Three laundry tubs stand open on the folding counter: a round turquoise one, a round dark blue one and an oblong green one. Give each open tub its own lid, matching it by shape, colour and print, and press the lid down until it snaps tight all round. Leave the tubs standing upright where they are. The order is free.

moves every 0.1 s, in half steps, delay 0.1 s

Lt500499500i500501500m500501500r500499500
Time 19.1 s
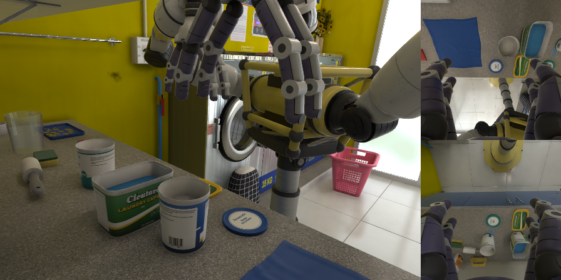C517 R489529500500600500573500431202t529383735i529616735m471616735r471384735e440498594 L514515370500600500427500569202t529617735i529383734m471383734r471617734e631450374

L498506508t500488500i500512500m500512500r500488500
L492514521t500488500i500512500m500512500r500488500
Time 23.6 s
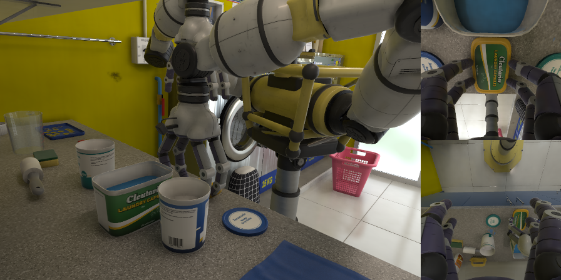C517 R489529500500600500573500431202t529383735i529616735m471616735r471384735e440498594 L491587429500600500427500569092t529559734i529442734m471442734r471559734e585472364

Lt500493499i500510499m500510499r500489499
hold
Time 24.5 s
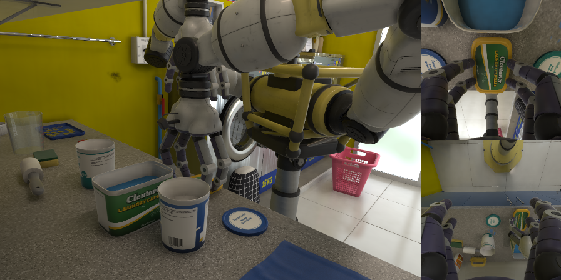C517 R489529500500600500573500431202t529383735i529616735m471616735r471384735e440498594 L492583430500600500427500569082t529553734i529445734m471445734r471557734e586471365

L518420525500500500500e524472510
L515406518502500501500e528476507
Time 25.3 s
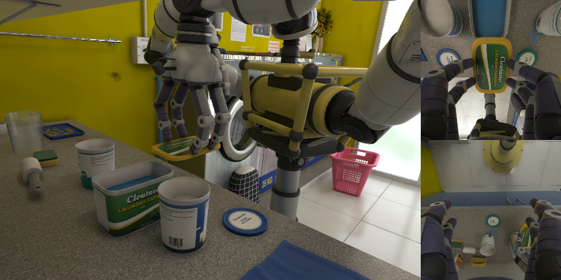C517 R489529500500600500573500431202t529383735i529616735m471616735r471384735e440498594 L487551425497600504428495569082t529553734i529445734m471445734r471557734e594464367

L427486420501498503500e473518495
L429490421500498504500e472516497
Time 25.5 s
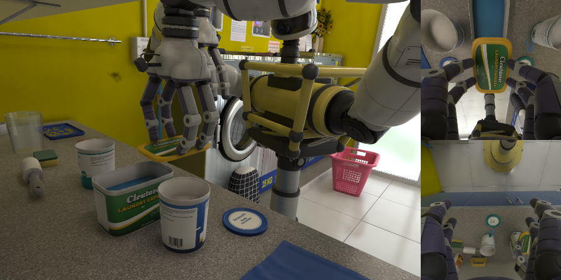C517 R489529500500600500573500431202t529383735i529616735m471616735r471384735e440498594 L480549417497600506428494569082t529553734i529445734m471445734r471557734e592466366

L433498425
L440502429499500506500
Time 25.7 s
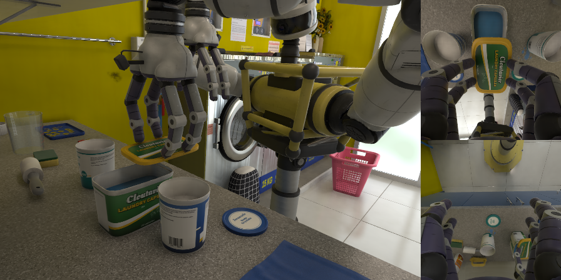C517 R489529500500600500573500431202t529383735i529616735m471616735r471384735e440498594 L472548409496600507428493569082t529553734i529445734m471445734r471557734e588468365

L449510442
L459512452
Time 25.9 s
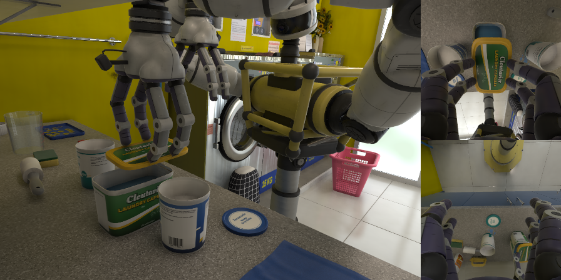C517 R489529500500600500573500431202t529383735i529616735m471616735r471384735e440498594 L466549403495600508428491569082t529553734i529445734m471445734r471557734e585470365

L470518468
L482520480
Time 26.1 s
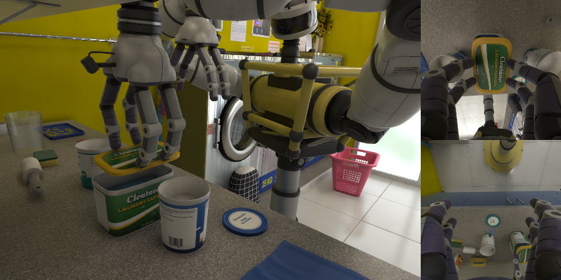C517 R489529500500600500573500431202t529383735i529616735m471616735r471384735e440498594 L463550398495600508428491569082t529553734i529445734m471445734r471557734e582471366

L493514489e499510495
L498506496
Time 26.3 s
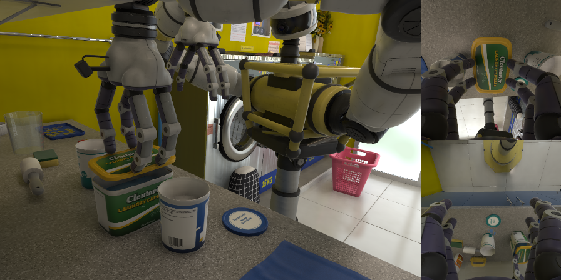C517 R489529500500600500573500431202t529383735i529616735m471616735r471384735e440498594 L461552397495600507428491569082t529553734i529445734m471445734r471557734e581472366

hold
hold
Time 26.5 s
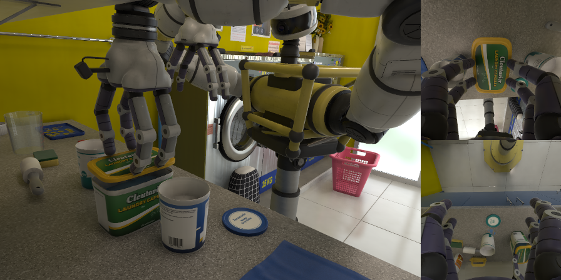C517 R489529500500600500573500431202t529383735i529616735m471616735r471384735e440498594 L461552396494600506428491569082t529553734i529445734m471445734r471557734e581473365

hold
hold
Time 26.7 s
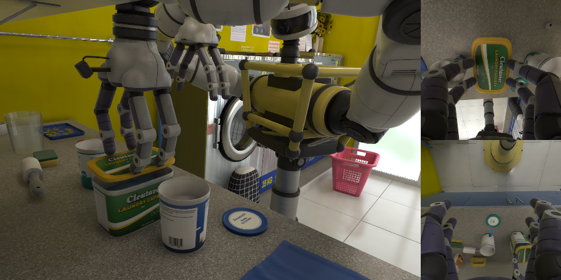C517 R489529500500600500573500431202t529383735i529616735m471616735r471384735e440498594 L461552396494600506428491569082t529553734i529445734m471445734r471557734e581473365

L500514496
L504526493
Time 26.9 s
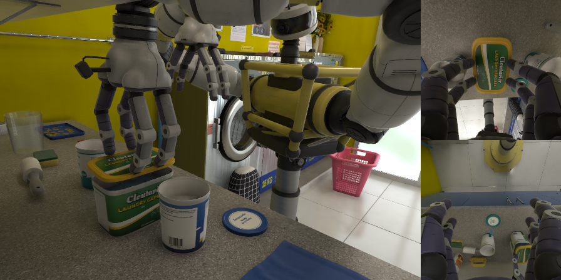C517 R489529500500600500573500431202t529383735i529616735m471616735r471384735e440498594 L461552396494600506428491569082t529553734i529445734m471445734r471557734e581473365

L504530493500498500500
L504524498
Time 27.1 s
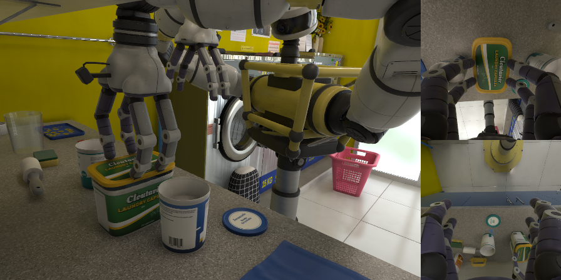C517 R489529500500600500573500431202t529383735i529616735m471616735r471384735e440498594 L461556395494600506428491569082t529553734i529445734m471445734r471557734e581474364

L501514503
L499508502
